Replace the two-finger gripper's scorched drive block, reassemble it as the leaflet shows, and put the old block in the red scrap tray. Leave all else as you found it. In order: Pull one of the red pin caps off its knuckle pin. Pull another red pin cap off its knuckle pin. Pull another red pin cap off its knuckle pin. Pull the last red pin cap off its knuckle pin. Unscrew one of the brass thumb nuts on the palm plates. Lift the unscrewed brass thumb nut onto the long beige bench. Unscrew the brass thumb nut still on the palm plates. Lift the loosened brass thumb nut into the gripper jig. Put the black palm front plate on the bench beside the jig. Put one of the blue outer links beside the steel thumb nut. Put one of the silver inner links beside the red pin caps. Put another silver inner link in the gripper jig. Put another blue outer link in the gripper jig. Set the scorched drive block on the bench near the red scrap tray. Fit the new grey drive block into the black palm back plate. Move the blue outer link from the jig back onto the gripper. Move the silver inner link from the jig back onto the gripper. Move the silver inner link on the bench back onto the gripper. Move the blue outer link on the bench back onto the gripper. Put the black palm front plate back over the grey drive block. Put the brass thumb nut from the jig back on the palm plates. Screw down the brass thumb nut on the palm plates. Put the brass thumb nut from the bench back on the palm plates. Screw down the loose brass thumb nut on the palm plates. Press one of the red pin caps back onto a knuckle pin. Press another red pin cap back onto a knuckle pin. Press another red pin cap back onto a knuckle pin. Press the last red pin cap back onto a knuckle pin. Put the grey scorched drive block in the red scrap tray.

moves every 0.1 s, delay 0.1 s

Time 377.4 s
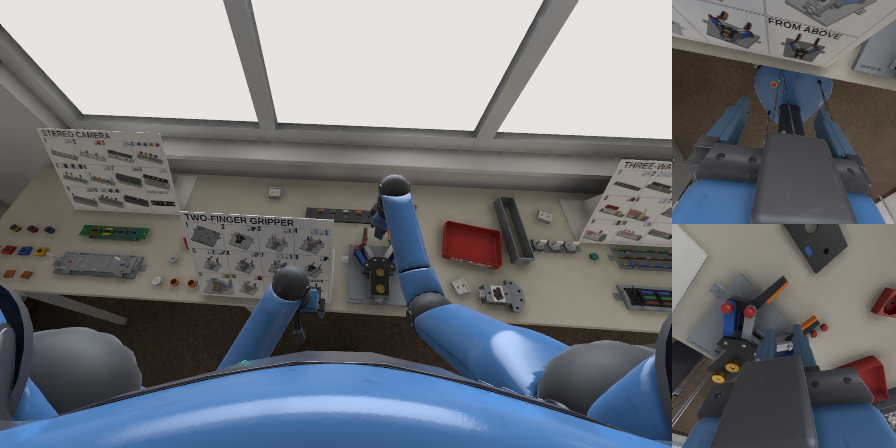C559 R538701363500600501562499578026e549646284 L477699298501600500600499494094e436653230

R529500512500541499500
R529501513500540499500
R527504512500534500500
R523508509500526500500
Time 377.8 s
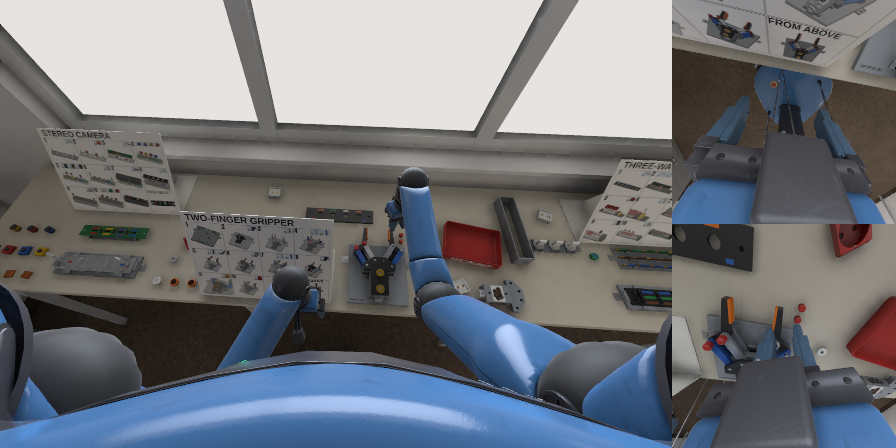C559 R551701369501600501597499526026e553644289 L477699298501600500600499494094e436653230

R515512506500517500500
R508516503500510500500
R503521501500505500500
R501523500
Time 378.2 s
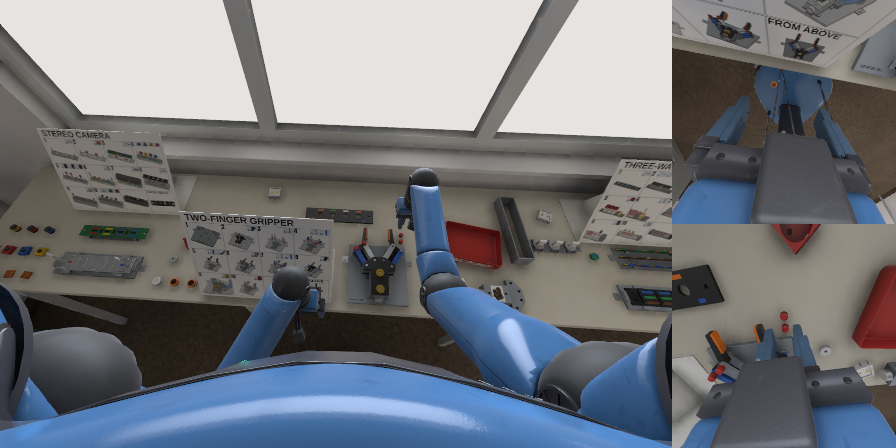C559 R558707372501600500600499497026e556642293 L477699298501600500600499494094e436653230

R500519499
R500512499
R499505500
R499501500
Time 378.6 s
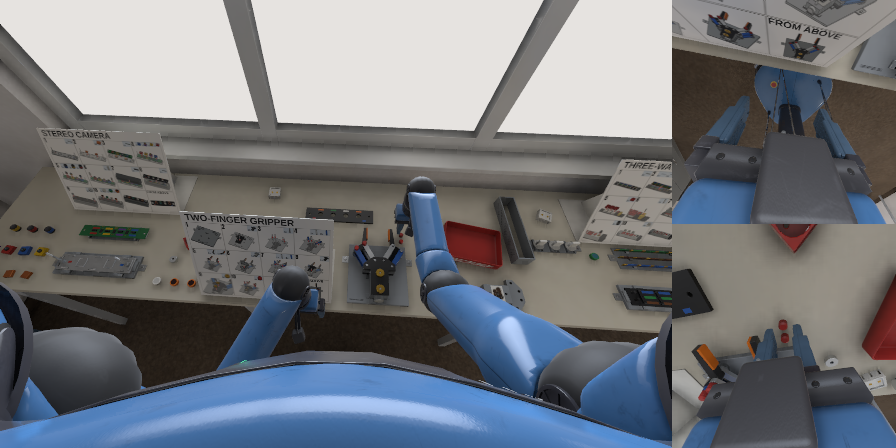C559 R559715372501600500600499495026e556641294 L477699298501600500600499494094e436653230

hold
hold
hold
R500505500
R500511500
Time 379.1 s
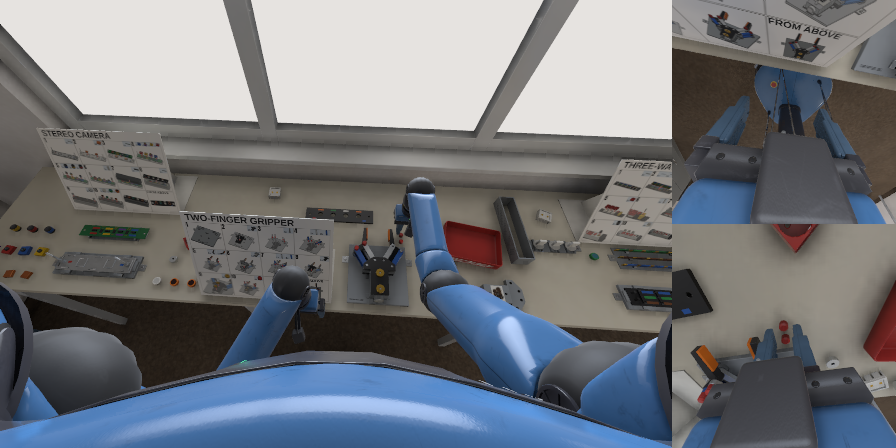C559 R558715372501600500600499495026e556641294 L477699298501600500600499494094e436653230

R500513500
R499512500
R500510500
R500508500
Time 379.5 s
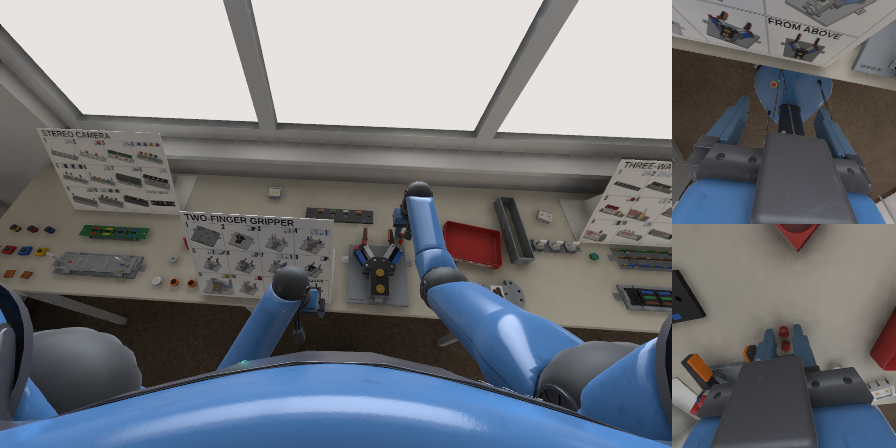C559 R558721372501600500600499495026e556640295 L477699298501600500600499494094e436653230

hold
R500501500
hold
R500500500500500500483
hold
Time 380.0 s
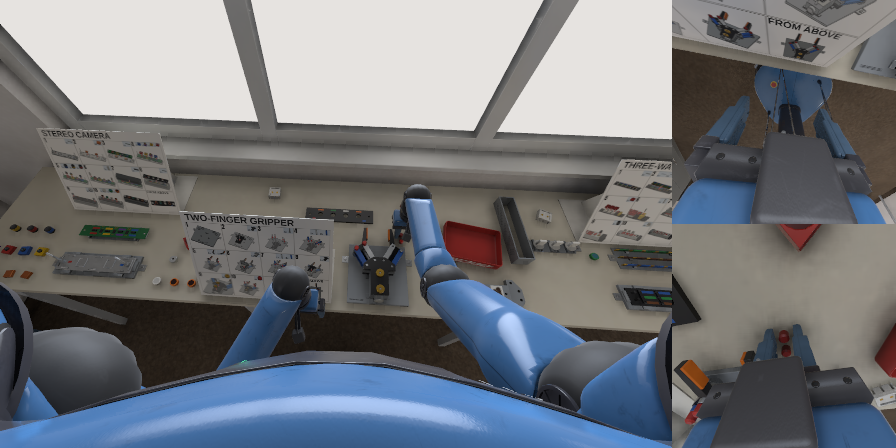C559 R558723372501600500600499495026e556640296 L477699298501600500600499494094e436653230

hold
hold
hold
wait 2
R500500500501500500495
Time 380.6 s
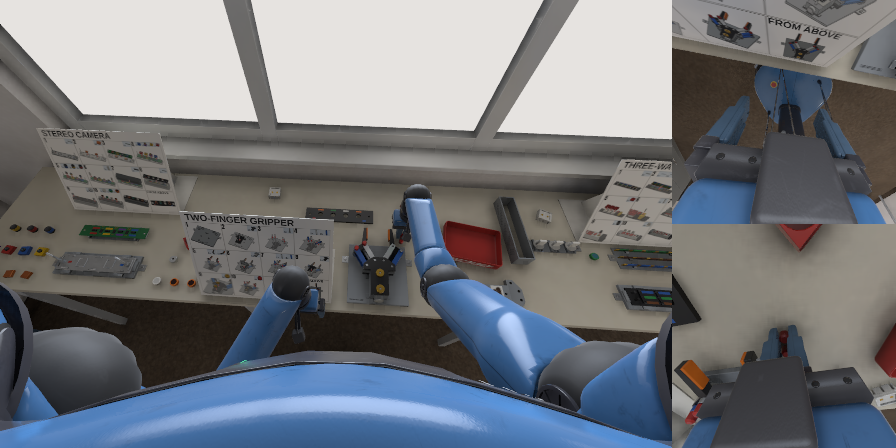C559 R558723372501600500600499495014e556640296 L477699298501600500600499494094e436653230

hold
hold
hold
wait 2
R500491500
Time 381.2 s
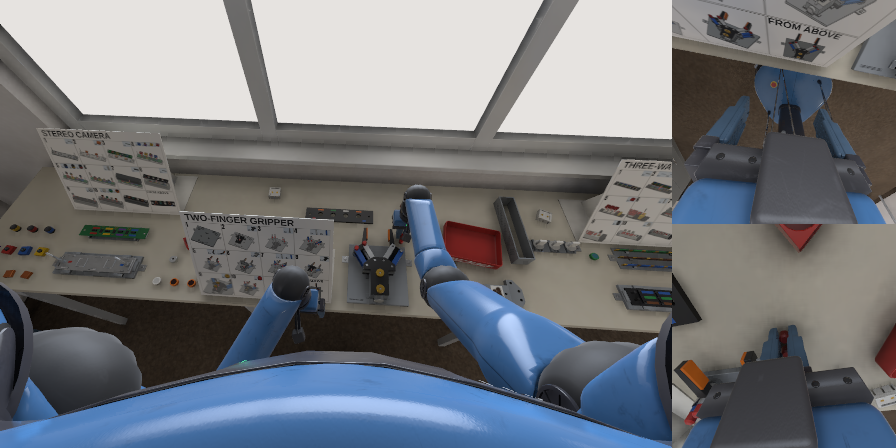C559 R558723372501600501600499495014e556640296 L477699298501600500600499494094e436653230

R500481501
R500471501
R500465500
R499468500
